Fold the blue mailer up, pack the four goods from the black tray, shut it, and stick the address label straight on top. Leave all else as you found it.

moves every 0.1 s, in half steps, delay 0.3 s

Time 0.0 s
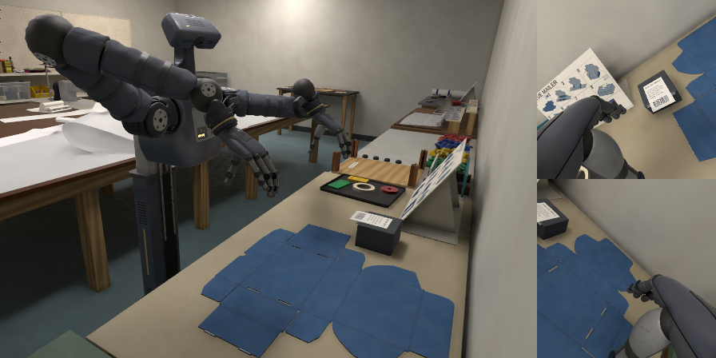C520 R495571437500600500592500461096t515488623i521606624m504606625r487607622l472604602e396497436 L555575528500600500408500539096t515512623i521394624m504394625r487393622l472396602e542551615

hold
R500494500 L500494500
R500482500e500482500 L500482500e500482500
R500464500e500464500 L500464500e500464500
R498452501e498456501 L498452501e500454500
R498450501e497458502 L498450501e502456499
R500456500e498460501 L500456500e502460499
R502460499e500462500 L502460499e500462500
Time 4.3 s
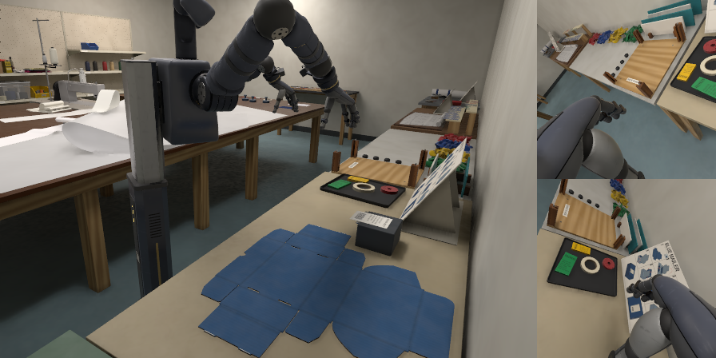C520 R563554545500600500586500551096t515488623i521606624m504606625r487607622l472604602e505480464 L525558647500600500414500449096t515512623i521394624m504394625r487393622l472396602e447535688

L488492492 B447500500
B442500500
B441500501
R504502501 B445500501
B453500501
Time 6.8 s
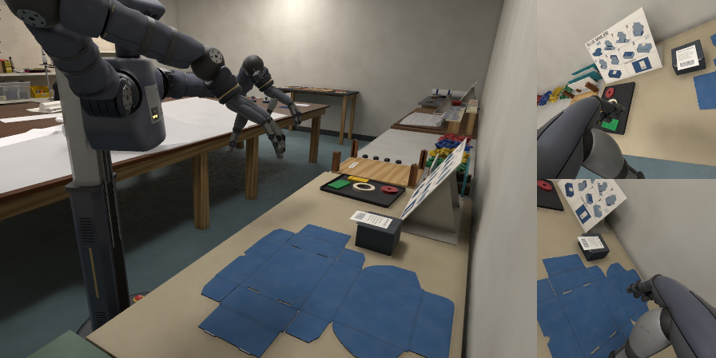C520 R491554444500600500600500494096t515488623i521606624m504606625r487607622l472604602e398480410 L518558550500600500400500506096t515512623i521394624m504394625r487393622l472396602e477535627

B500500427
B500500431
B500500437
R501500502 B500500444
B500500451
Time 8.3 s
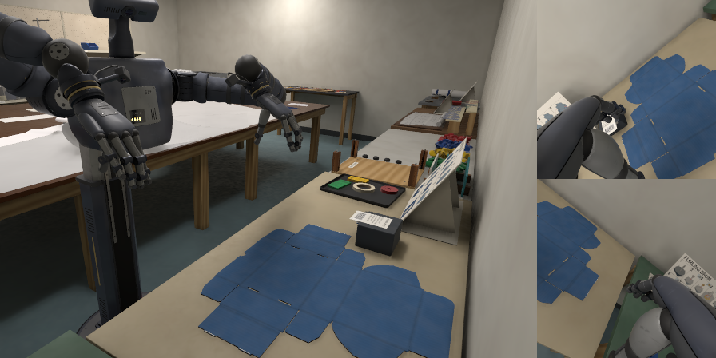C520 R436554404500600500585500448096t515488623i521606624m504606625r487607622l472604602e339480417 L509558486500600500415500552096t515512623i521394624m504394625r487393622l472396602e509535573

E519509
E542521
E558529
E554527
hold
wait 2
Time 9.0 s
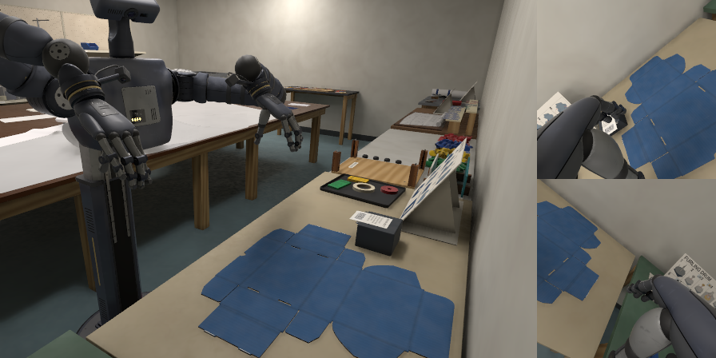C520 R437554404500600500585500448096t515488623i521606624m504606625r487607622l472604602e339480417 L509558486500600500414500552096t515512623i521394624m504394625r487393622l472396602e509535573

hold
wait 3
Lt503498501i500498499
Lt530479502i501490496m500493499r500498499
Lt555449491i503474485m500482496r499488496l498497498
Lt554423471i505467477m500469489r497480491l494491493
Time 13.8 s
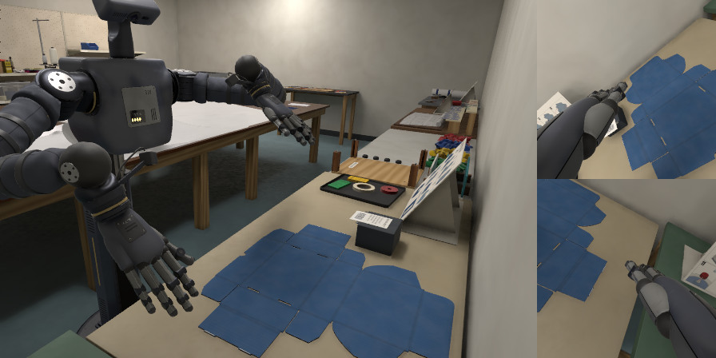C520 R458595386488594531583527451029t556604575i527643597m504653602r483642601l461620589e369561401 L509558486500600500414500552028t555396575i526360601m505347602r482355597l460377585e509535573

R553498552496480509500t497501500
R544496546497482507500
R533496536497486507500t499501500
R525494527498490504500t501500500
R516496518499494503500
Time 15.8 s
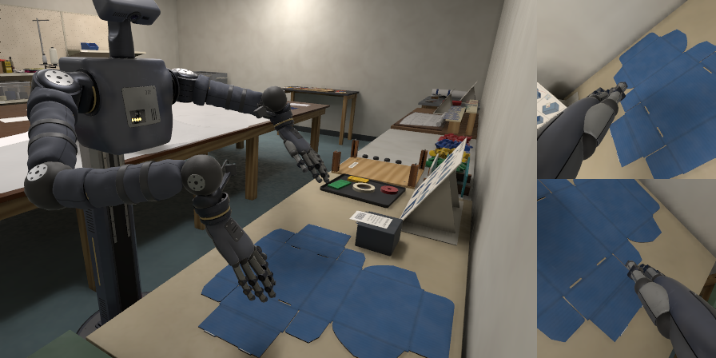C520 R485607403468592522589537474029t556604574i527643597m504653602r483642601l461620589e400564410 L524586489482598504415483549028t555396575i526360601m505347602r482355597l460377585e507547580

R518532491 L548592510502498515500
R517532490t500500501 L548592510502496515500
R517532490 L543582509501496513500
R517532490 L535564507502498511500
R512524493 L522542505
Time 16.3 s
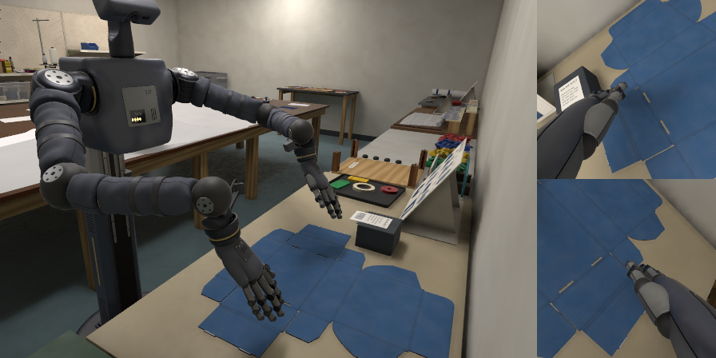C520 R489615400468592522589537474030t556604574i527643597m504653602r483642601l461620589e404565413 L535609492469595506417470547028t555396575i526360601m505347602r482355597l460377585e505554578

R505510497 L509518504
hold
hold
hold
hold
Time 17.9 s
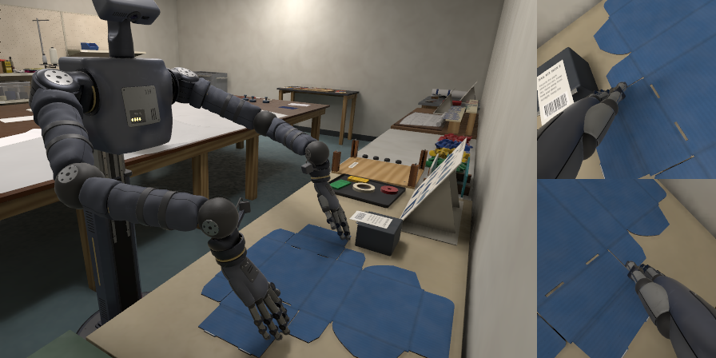C520 R492625399469592522589537474029t556604575i527643597m504653602r483642601l461620588e410567417 L544624493462592507419463545028t555396575i526360601m505347602r482355597l460377585e503560570

R494504520 L488506500
R496502516 L488504500m500501501
R498502508 L493502500
L497502499m500501502
Rm500499502r499502497 Lm500502503
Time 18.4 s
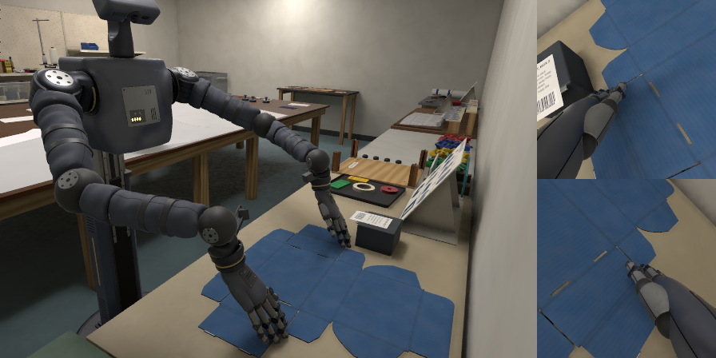C520 R491629403469593522589536473030t555604575i527643597m504654601r483642601l461620588e407570418 L543629493462592507419463545029t555396575i526360601m504346601r482355597l460377585e502562570

Rr499502496
R497502502r499503496 L498502501
R490502506 L490502506
R481502511r500503495 L479502512
R473500517r500503495 L473502517
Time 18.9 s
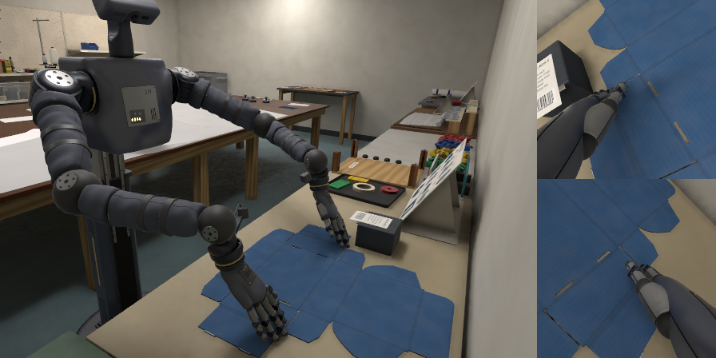C520 R491629403469593522589536473030t556604575i527643597m504654601r482643601l461620588e407570418 L543629493462592507419463545029t555396575i526360601m504346601r482355597l460377585e502562570

R467500520r500503495 L469502519
R467502520m501498501r500503496 L469500521m499503504
R469502519r500500499 L469500521
R471500518m501499500 L471502518m499502503
R477500516m500497502r500501498 L476502515
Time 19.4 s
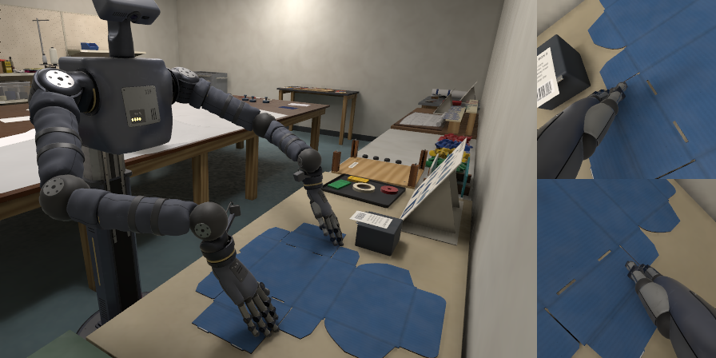C520 R485629407469593522589536473030t556604575i527643597m504655601r482644599l461621588e398574415 L537629496463593507419464546029t555396575i526360601m505346601r482355597l460377585e502563578

R486502508m500498501r499503496 L486502508m500503503
R495502503m500501500
Rm500502499 Lm500504503
Rm500501500r499503495l499502497 Lm500502502
R498502501m500498503r499503495 L496502500
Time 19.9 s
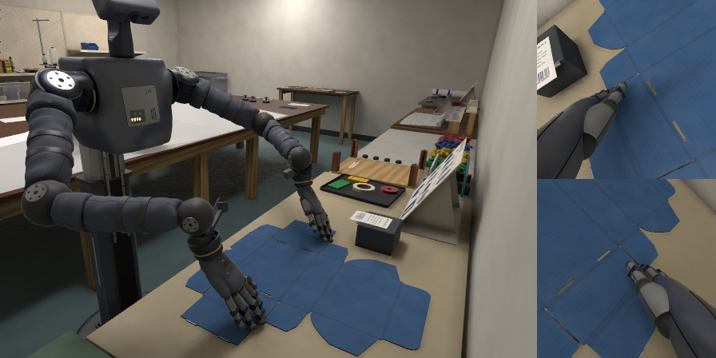C520 R479629411469593522589536473029t556604575i527643597m505653601r483643600l461621588e393575414 L531629500463593507419464545029t555396575i526360601m504346602r482355597l460377585e501563583

R490502506m500497503r499503495 L487504506m499501500
R479500512r500503494 L478504513m500501499
R471500518r500503495 L469504519m500501499
R467502522m501497503r500502497 L465504523m500500498
R463502525m501497504 L461502524m499500497
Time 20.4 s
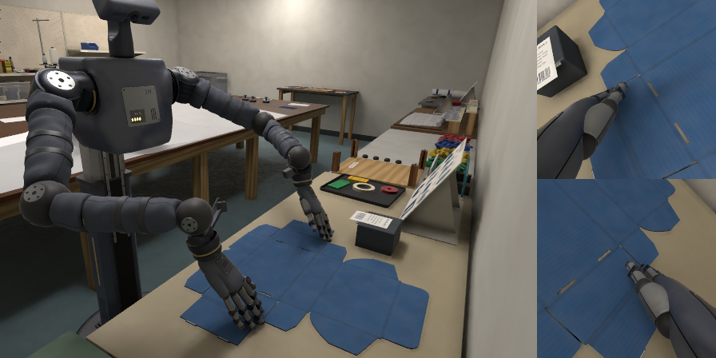C520 R478629411469593522589536473030t556604575i527643597m504655601r482644599l460621588e392575414 L531629500463593507419464546028t555396575i526360601m504348604r482355597l460377585e501563584

R461502524m501497504r500501498 L462502526m499501499
R459502525m500497504r500502497 L461500524e495494534
R457502526m500497503r500499500 L459500525m500501501e495492534
R456502527 L457500526r500500501
R456502527r500502497 L456500527
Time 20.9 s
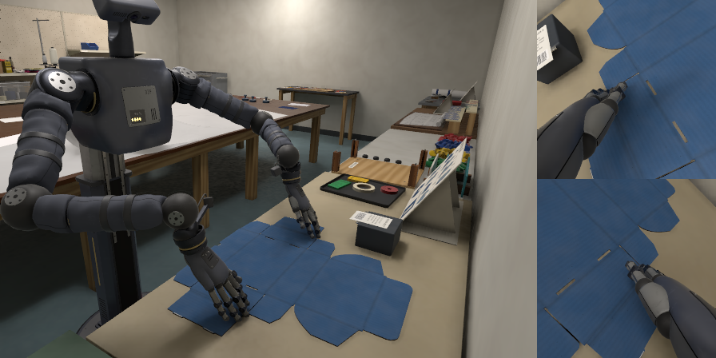C520 R469629417469593522590536473030t556604575i527643597m505654602r483644600l460621588e382577412 L522629506463592507419464545029t555396575i526359601m504346599r482355597l460377585e499564592

R456502527e464492491 L457500526m500502502
R456502527r500504495 L457500526r500500499
R457502526 L460500527m501502503r500499498
R460502527r499503495 L462500526r500499499
R463502525r499503495 L464502522m500502503r500500501
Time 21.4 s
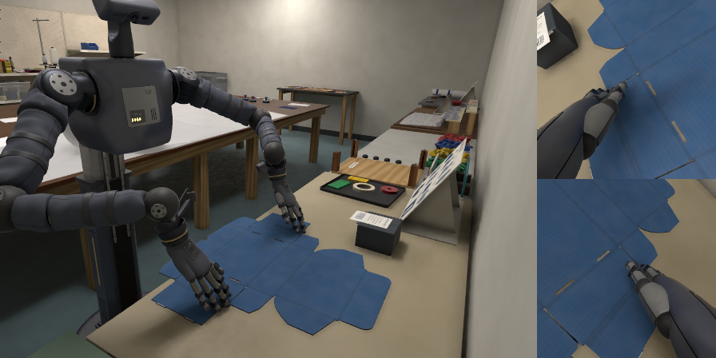C520 R458629424470593521590535473029t556604575i527643597m505652603r483642601l460621588e371577411 L510629514462592507419463545029t555396575i526359601m504346599r482355598l460377585e497562601

R466502521r500502497 L466502521m500502503
R469502519 L469502519m500502504
R474502516r500503496 L473500517
R485502509m500498503r500502497 L483500510
L495502503
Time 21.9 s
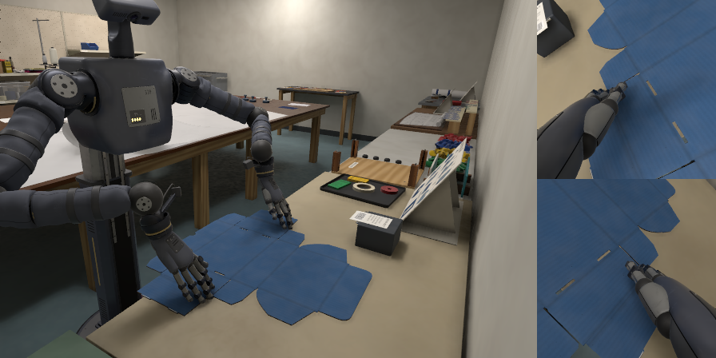C520 R447629431469593522589536473029t556604575i527643597m504653602r483643600l460621588e360575410 L500629521463592507419464545029t555396575i526359601m505346600r482355597l460377585e493561609

Rm500498503
Rm500498502r499502496
R500498500r499503496 L500500500
R504484500r499503495 L505484497
R514468492501498502500 L509468492501502502500
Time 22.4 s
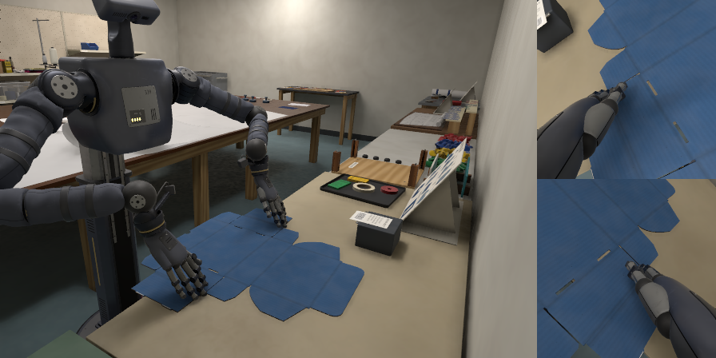C520 R444629433470593522590536473029t556604575i527643597m504653602r483643600l460621588e359575410 L497629522463592507419464545029t555396575i526359601m505347602r482355598l460377585e493561611

R536468474501492495500m500501500r500502497 L489466486500512500500m500500501
R552480459501484490500m500501498r500500499 L458474481501522497500m500498498
R551494453500476484500 L434486479502530496500e510502478
R542502454499472479500m500501499r500500499 L424492478504534495500
R532506457500470477500r500504495 L422496479504536495500
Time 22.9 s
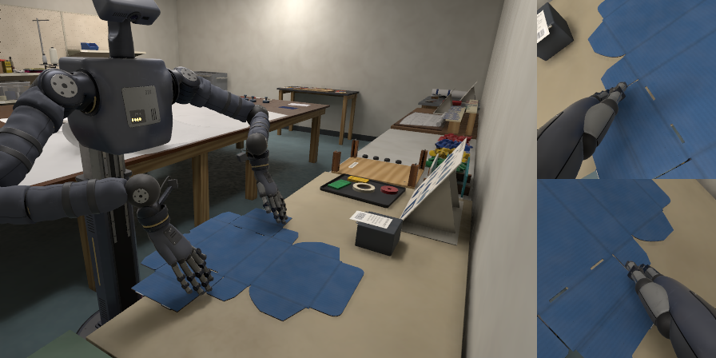C520 R449624429470593521591534477029t556604575i527643597m504653603r482643601l460621588e361574409 L495624521463592509421464550028t555396575i526359601m505348604r482355598l460377585e494560610

R526508461500470477500 L420498480505536497500
R524510462500470477500 L420498480505536497500
R522512463500470477500 L419498479502536496500
R520512464500470477500 L419498479502536496500
R520512464500470477500 L420500480504536495500
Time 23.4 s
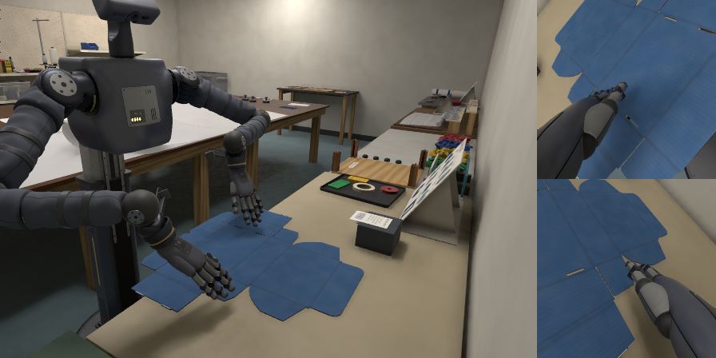C520 R460625416485598514599514506030t556604575i527643597m504654602r483642602l460621588e364573408 L473622515474593525442464573029t555396575i526359601m505347602r482355598l460377585e496565599

R519514465500468477500 L423502481504534495500
R519514465500468477500 L431506483503530498500
R519516465500470477500 L459522490502520499500e496516467
R519518465501470478500 L486536497e493510492
R520518464499468479500 L498538501e492510507
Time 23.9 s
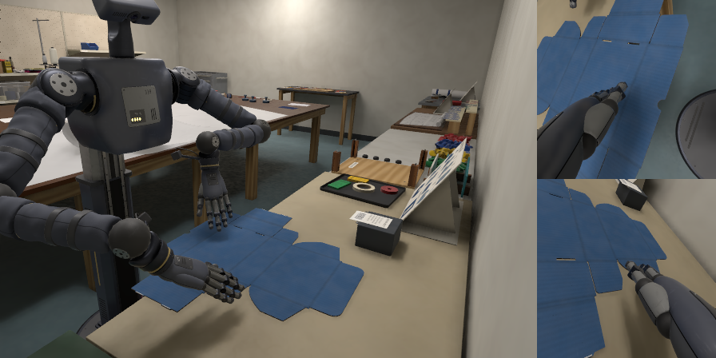C520 R466628408501599513595495532030t555604575i527643597m504654602r483642601l460621588e366575409 L454622511486593533464464586029t555396575i526359601m505347602r482355598l460377585e496571586

R520516464498468478500 L498534504
R516516472500474481500 L501526502
R511512479499482487500 L501520502m499500500
R506508487498490492500 L500512500m499500500
L503506501
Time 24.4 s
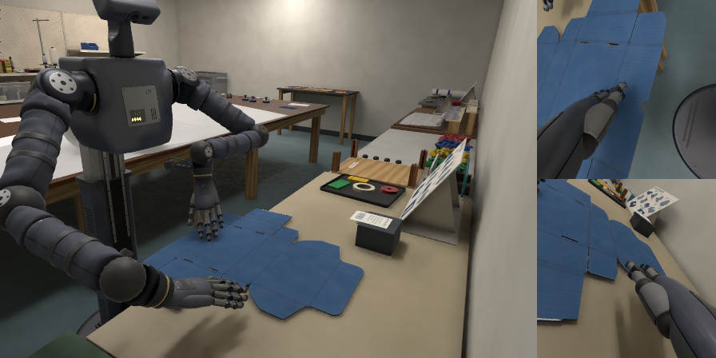C520 R472633398518597517578475558030t555604575i527643597m504654602r483642601l460621588e381578413 L451630510488593534469464588029t555396575i526359601m505346601r482355598l460377585e494575583

hold
hold
R514506512
R532512525
R542514535
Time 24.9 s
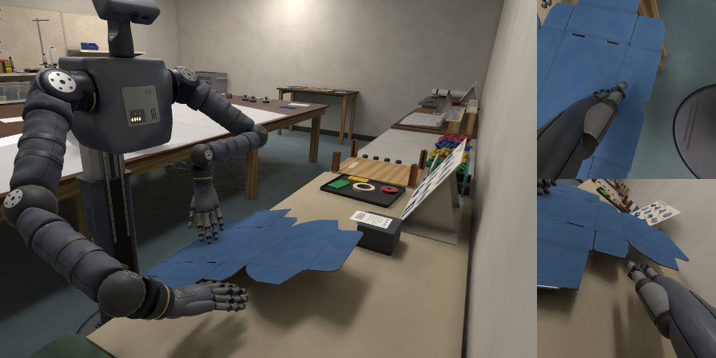C520 R473634396521596517574473562030t555604575i527643597m504654602r483642601l460621588e384578413 L451632510488594533469465588029t555396575i526359601m505345601r482355598l460377585e494575584

R546514538
R547516539 Lm499501501
R545516536
R538514531
R529510525500500500500 Lm499502502
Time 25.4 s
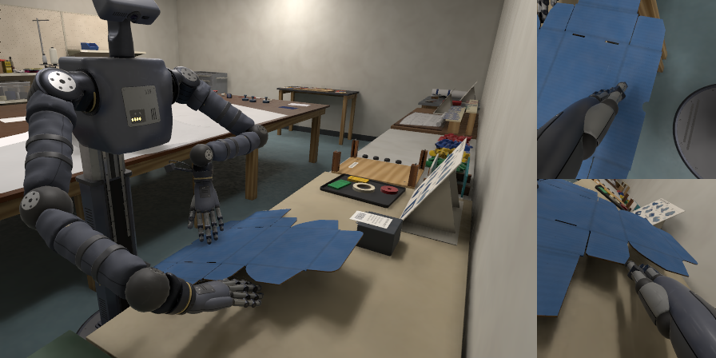C520 R482637404521596517574473562030t555604575i527643597m504654602r483642601l460621588e390579416 L451632510488594533469465588029t555396575i526359601m505345601r482355598l460377585e494575584

R514504512
R505502504
L500502500m498503502
R500500500
L501498502m499503503
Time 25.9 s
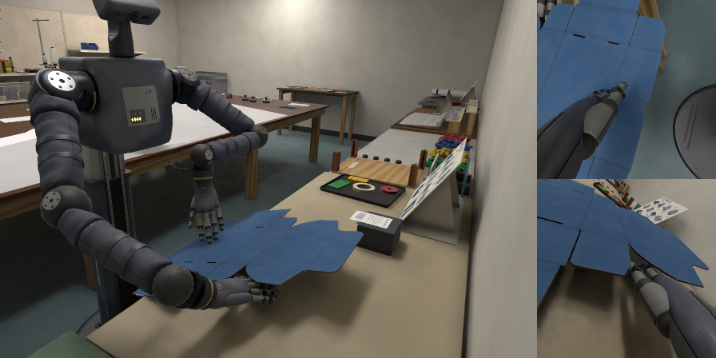C520 R490640410521596517574473562030t555604575i527643597m504654602r483642601l460621588e398580420 L451632510489594533469465588029t555396575i526359601m505346601r482355598l460377585e494575584

L504484500m499504505
L511470495
L526468489495500499500m500499500
L542476484485500495500m501497497
L549488484476500491500
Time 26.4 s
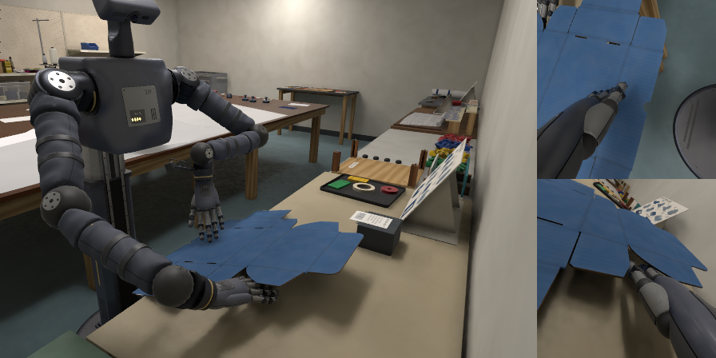C520 R490640410521596517574473561030t555604575i527643597m504654602r483642601l460621588e397580420 L452629510488593534469464588027t555396575i526359600m503350605r482355598l460377585e495574583

L550496486470498490500
Ri499501499 L548502490468500489500
L543504490467500487500
L535510488467500487500
L528518488468500489500
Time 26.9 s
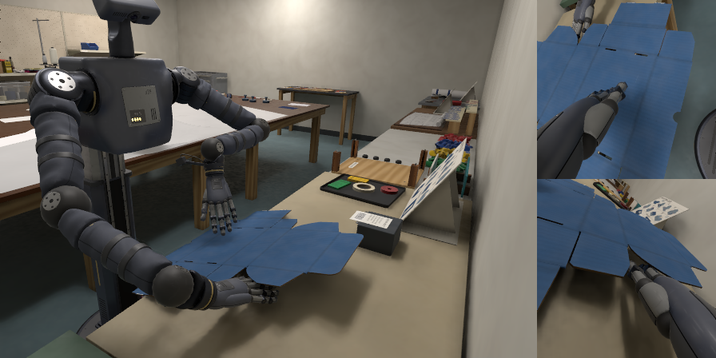C520 R490640410521596517574473562030t555604575i527643597m504654602r483642601l460621588e397580420 L464626505495599512467487593029t555396575i526359600m504347602r482355598l460377585e495570595

L523536488468500489500e471516536
L518558487469500488500e463530532
Ri501499500 L509580492476500491500e458542519
L504590495485500495500
L499582498
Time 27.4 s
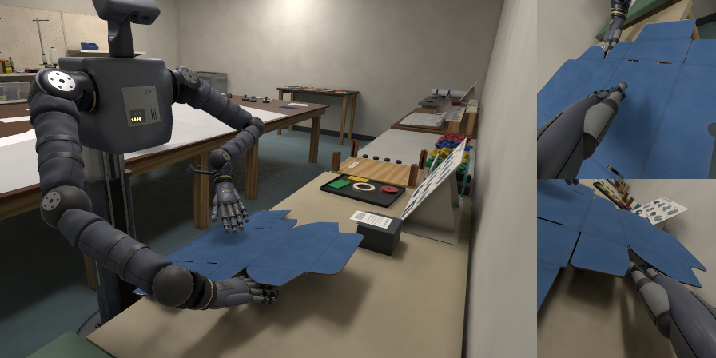C520 R490640410521596517574473562030t555604575i526644596m504654602r483642601l460621588e397580420 L473634500506598483467518593029t555396575i526359600m504347602r482355598l460377585e488573606

Ri500499501 L498566501r500503503
L498548504503498501500i501500499m501502503r501504504
R501498497 Li502504504m502505507r501504504
L497526502m502506508r502505505
Ri500502498 L498524504513500506500i502505505m502505507r502504505l500500501
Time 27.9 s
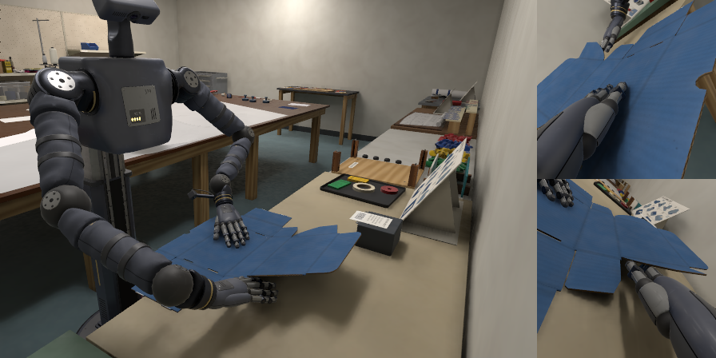C520 R489640410521596516574474562028t555604575i526641599m504654602r483642601l460621588e398580420 L473648499510595472469530590034t555396575i526353593m503342596r481352593l460377585e480581608

Li502505505m502508509r502506507
Ri501502498 Li502506506m502509511r502506508l500501502
R501496502i501503497 Li502506506m502510511r502507508l499500500
R498478515506498506500i501503497 Li502507506m502509510r501507508l500501501
R493456530512494512500i501504496 Li503507506m502509511r501506507
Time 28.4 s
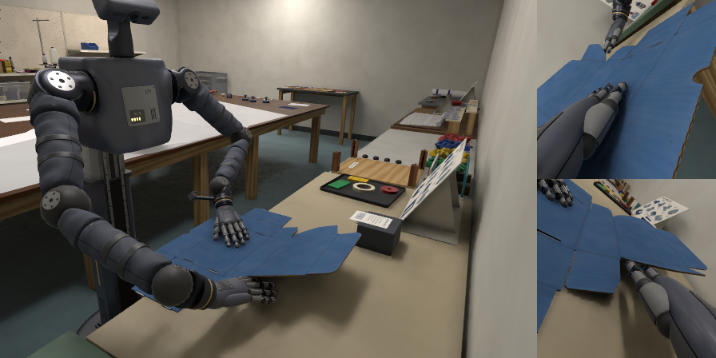C520 R489640410521596516574474562029t555604575i526641599m504654602r483642601l460621588e397580420 L474649499511595470469532589034t555396575i526353593m504342596r482352593l460376584e478583609

R488442542518494517500 Li503505504m502511513
R484438554521496523500i503504496e486486481 Li503507506m503512514r502508509l500500499
R475444555521500527500i504501499 Li503506506m503511513r501507508l500501500
R468454552522506529500t499501499i504501499l500502497 Li502506507m503512514l500501501
R466458549520510530500i505501498 Lr501507509
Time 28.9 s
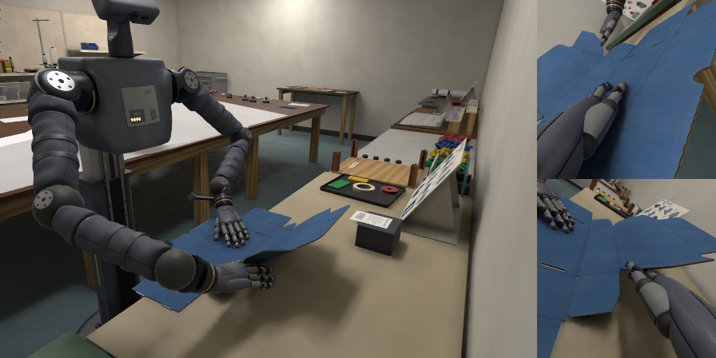C520 R486629418508596528576476560030t556603575i524643598m504654602r483642601l460621588e394578417 L474649499511595470469532589033t555396575i527354592m504342597r482352593l460376584e477583609

R462458546519512531500i505500499 Li502506508m503513514l500501502
R459458548515512533500i505504494 Li502507508m503514515r502509510
R457460552514510534500t497501500i506505492 L491524505i502507509m504514515r502510511
R452464555509510534500 Li502508509m504515515r503510511
R447470560506510534500i507500498 Lm505516516r503510511
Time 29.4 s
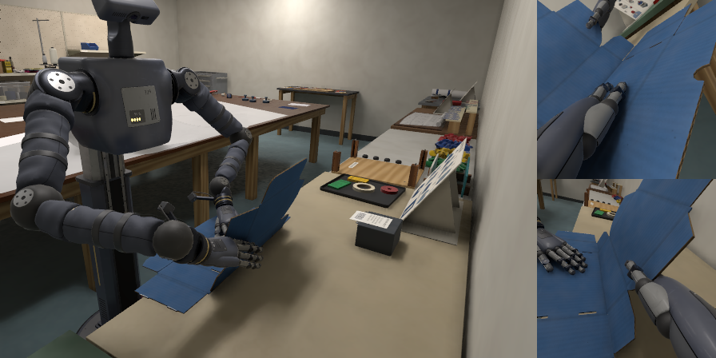C520 R475618431486588545587489548029t557604574i524641600m504654602r483642601l461621588e385577413 L474648498512594469468533589033t555396575i527354593m503343597r481353594l460377585e477583609

R448476562498504532500i508502496 Li503509510m505517517r503510511l500500499
R450486561488498531500i509502496e485478483 Li503509510m506518517r504510511
R459504553476488522500i509499499 Li503510510m506518517r504510510l500499499
R472520547466476514500i509498500 Li503508509m506519517
R482528544462468511500i510496503 Li503508509
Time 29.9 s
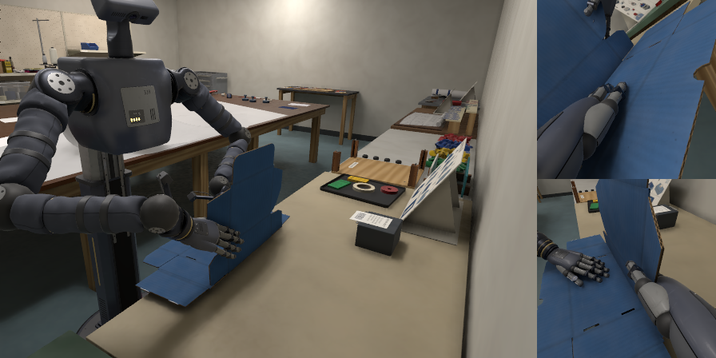C520 R460612442469580552592513536032t556604574i524648591m504654602r483642601l461621588e375574409 L474647499512594468467535588032t555396575i526355594m503344599r481354596l460378585e476583611

R488534542460466515500i509494505 Li503508509m507518517r505510510
R494536541461466517500i509493506 Lm508517516r507510511
R499534540466466518500t497502500i510494505 Li504508508m509517516r508511511
R499530533475472517500t497502500i509494506 Lm510519517
R500526531t494503500i508494507 Lr507511511
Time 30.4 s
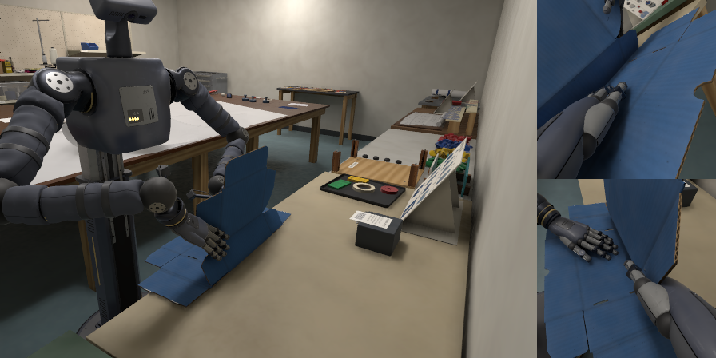C520 R453617445462588527588526539034t559602574i526650587m504654602r483642601l461621588e374572407 L473648500510594467463534586030t555396575i526357597m501346600r480354596l460377585e474584612

R503518528t489505500i506493508 Li504507507m511520518r508511510
R507514526t488505500i506493509 Li505506507
Rt485506501i505493510 Lm512520518r508510510
R507512526489484516500i505493510 Li504506506m512519517r508511511
Rt487505500i504492511 Li504505505
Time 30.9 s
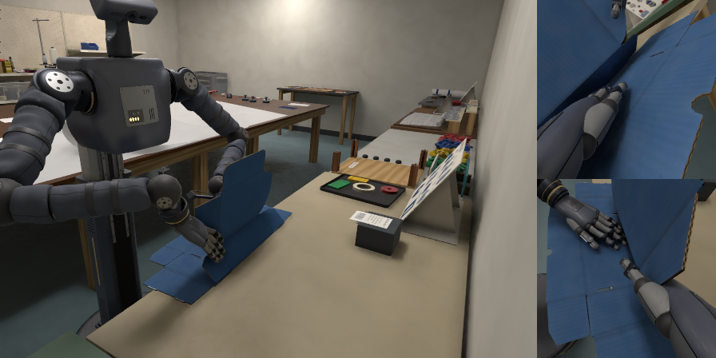C520 R451620446460589520586530541035t565600574i529648588m504654602r483642601l461621588e375572408 L474648500511594467463534586030t555396575i526357598m502347601r481356597l460377585e475584612

Rt485506500 Li503505505m512520517r508511511
Rt484506500i504491511 Lm512520517
Rt484506500i504491511
Rt482506500i504491511 Li502505505m512520517
Rt481506500i504491511 Lr508511511
Rt480506500i505491510
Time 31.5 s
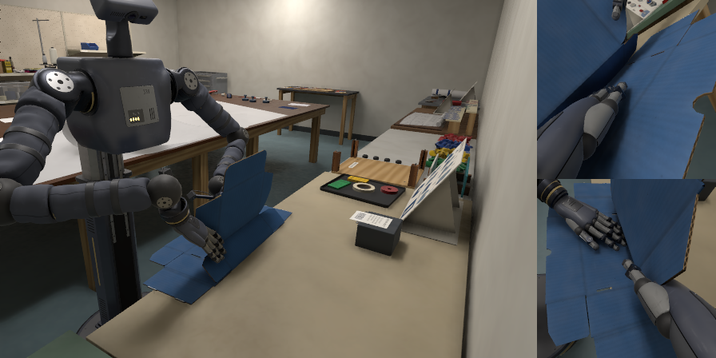C520 R451620446460589520586530541033t561602574i528647591m504654602r483642601l461621587e374572408 L474648500511594467462534586030t555396575i528357598m503346601r482355597l460377585e475584612

Rt484505500i505491511 Li501505505
Rt484505500i505490511 Lm512521518
R508512525492482514500i506489511
R515502517497482507500t484505499 Lm513521518
R525492506502480499500 Li501505504
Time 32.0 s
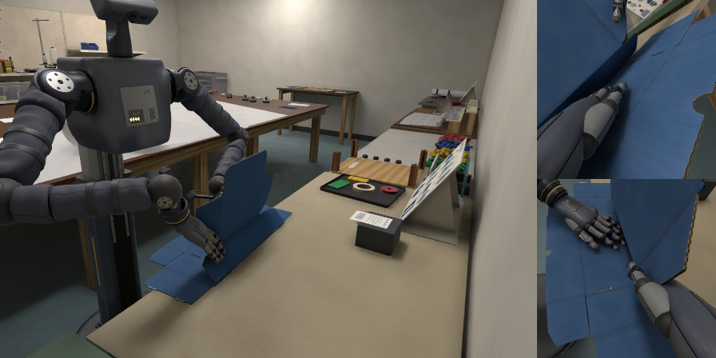C520 R452620446460589520586530541030t554604575i526645595m504654602r483642601l461622587e375572408 L474648500511594467462534586030t555396575i528357597m504346601r482355597l460377585e475584612

R532492495504476491500t482506499i507494506
R534496482506474482500t485505499l499502497 Li500505505
R538502470504474479500t488504499i507497503 Li499503504
R543506455502478480500t488504499i507499500 L492530491r506511510
R548514443500482481500i504501498 Li498504505m509521517r505511510
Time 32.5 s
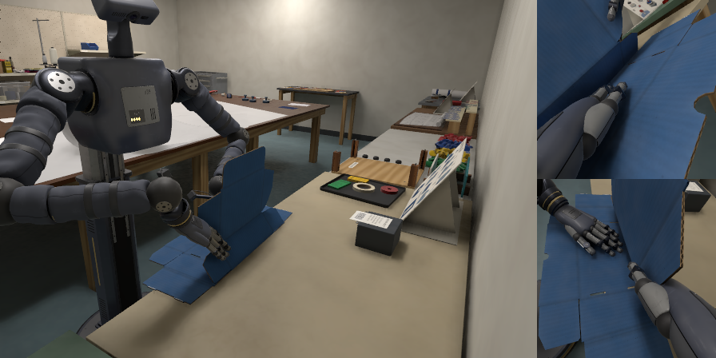C520 R456619443467591524586519548026t552605575i526638603m504654602r483642601l461622587e375573408 L474648500511594467463534586030t555396575i529358597m505346601r484355597l460377585e475584612

R540518431502488485500t488504500i497504496 Li497504505r503510509
R509510422502494492500i494506494 Lm507520516r502509508
R475496412502500496500t484506499i495506494 Li496504504m506520516
R451476408t483506499 Li496504505m503521518r498510510
R437458412t483506500 Lm497521519r496510511
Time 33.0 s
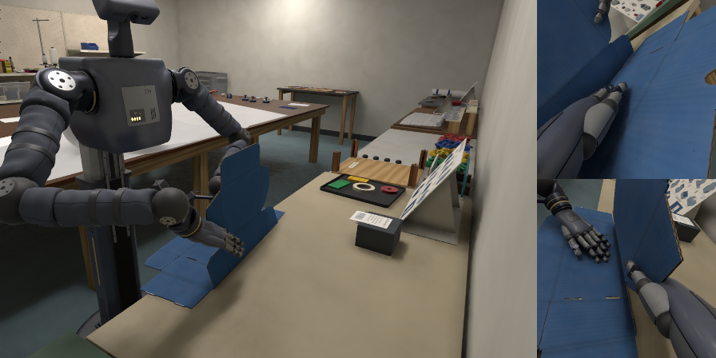C520 R466618434479595521579504561028t558603575i532638603m504654602r483642601l460621587e381573409 L473647499513594467468535588029t555396575i529357598m510347602r489357599l460377585e476584610

R429446433t482505500 Li494505505m494521519r495510511
R428442448508502493500 L513538525519490507500i494504504m490522521r493513514
R437448459t481506500 Li493503503m488523522r490514516
R449458466t478508500 Li493503503m486524523r488516518l498505506
R471470471t479507500 Li492503503m484525524r487516519l498506507
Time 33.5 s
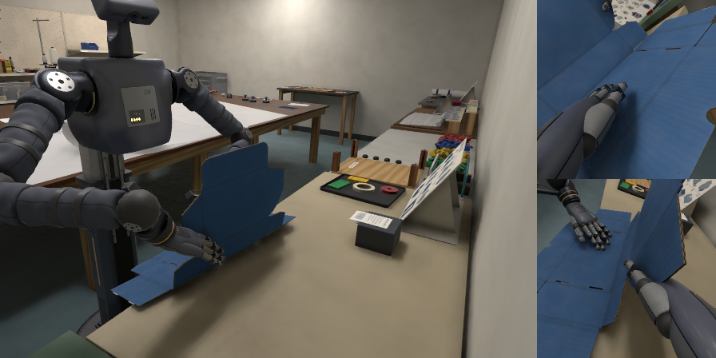C520 R451611417477596518578507562032t562601574i527644597m504654602r483642601l460621587e367565403 L470645496511593466475536590030t555396575i530357598m522345597r494350590l461373580e478583608

Lm482525524r485519521l497506508
R502480476t482505500 L533554524i491503503m481526525r484519521l496506507
R502482476i499500500 Lm480527525r484521523l496507508
Lm479528525r483522523l497508509
Rt487504499 Lm479529526r484524524l497508509
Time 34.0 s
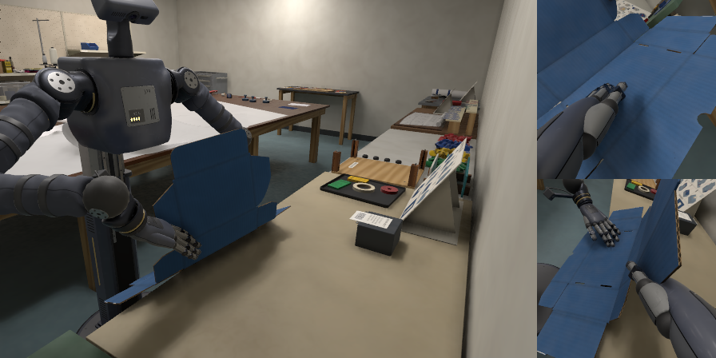C520 R442607415475595517578509562029t554605575i527644597m504654602r483642601l460622587e360562402 L469645496513593464479538590031t555396575i528358598m520344596r493348588l462372579e477583609

Rt500501497 L535556523i494502502m479529525r484525523l498509509
Rt520493492 Lm478530525r484526523l498508508
Rt529489491 L524540513i498500500m483528520r488523516l500502501
Rt535483491 Li501500500m488527518r493515511l502496496
R507504500t532479490 Li503499499m489526517r495514510l502495495
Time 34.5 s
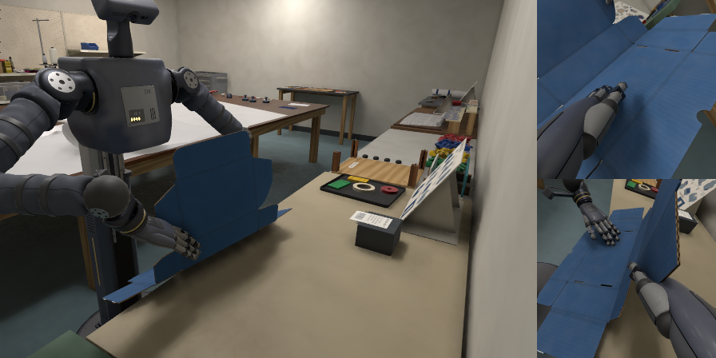C520 R442606414475596516578510562028t549606574i525644596m504654602r483642601l460622587e360562402 L470647498514593467479536591028t555396575i523359599m510348603r483357599l459379588e478583609

Rt532470485 Li503499499m490525517r497513510l501495495
Rt524472486 Li505498499r499512510
Rt518475487 Lm492524517r500511509l500497497
Rt512477488 Lm492523517r501511509l500498497
Rt510476487 Li501500500m493522517r502510509
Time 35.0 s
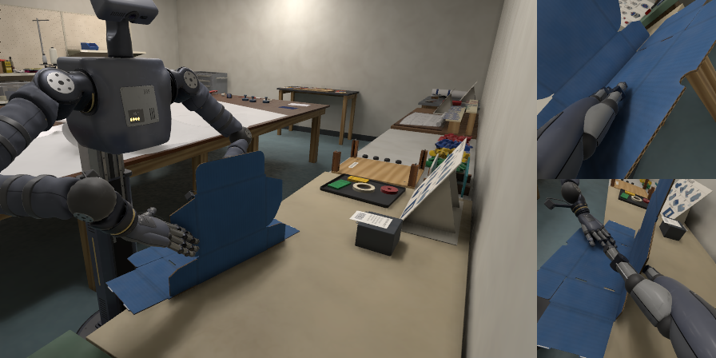C520 R441604412481596522579502561059t603574555i526644596m504654602r483642601l460622587e358561402 L471647497513594468475535590028t555396575i523358598m500350605r473361602l461380589e478583609

Rt507480490 Lm493522516r503509508
Lm494521516r503508508l499497497
Lr503508507
Lm493521517r503507507l499497496
R503502498t500499499 L512534509i500502502m493521517r503507507l500499499
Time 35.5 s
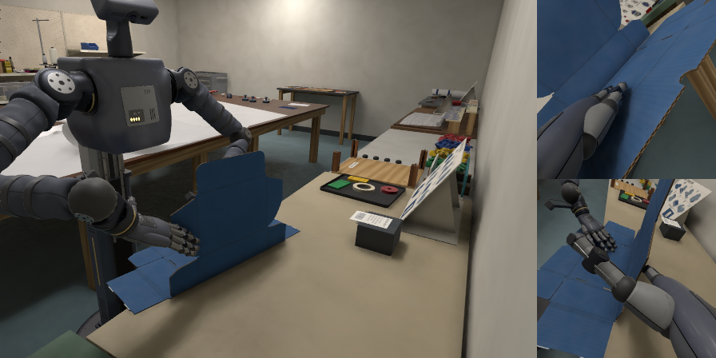C520 R442604412481596522579501561094t622539537i526644597m504654602r483642601l460622587e358561402 L472647498513594468474534590029t555396575i527356597m502348604r476359600l461379588e477583609

R506508499499500503500 Lm493520517r504507507l500501501
R513518499500498507500 Li500502501r504507507l500501501
R521526496501498513500 Li499500500r505507507
R525532494500496516500 Lr506507507
R526534493500496516500 Li499501501r506507507
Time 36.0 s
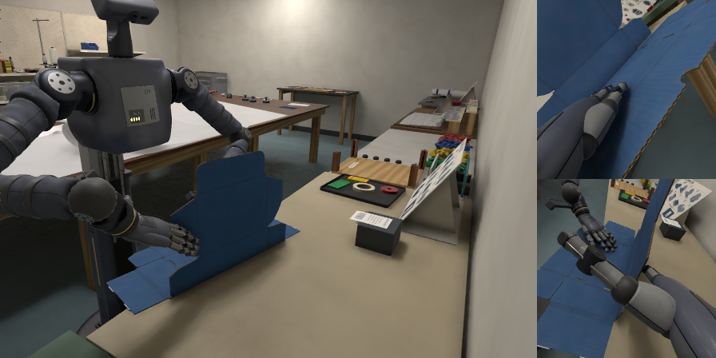C520 R442605412481596522579502561096t623536536i526644596m504654602r483642601l460622586e358562402 L472648498512594468473534590030t555396575i527356597m504347602r478357599l460376584e477583609

R525534492502498515500 Li499501501r506507507
R526534489504498514500 Li499502501r506506507
R527534486507498512500 Lm490522518
R527532483507500512500 Li499502502r506506507
R528530481507500512500 Lr506506506
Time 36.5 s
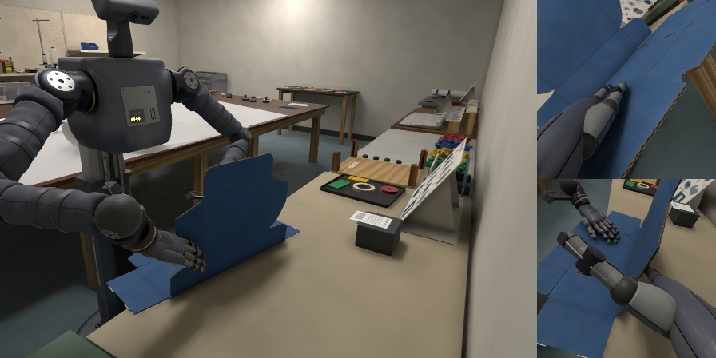C520 R447613411467591523577512563096t623536535i526644597m504654602r483643601l460622586e373566404 L472648498512594468472534590031t555396575i527356596m506346602r481356598l460377585e477583609

R522524478506500510500 Li499503504m489522518
R509518473t501494497 L510530508i500502502r506506506
R494510466501500502500t502490495 Li500502503
R481504460t502488494 Lm488522518r506506506
R471502459t501490495
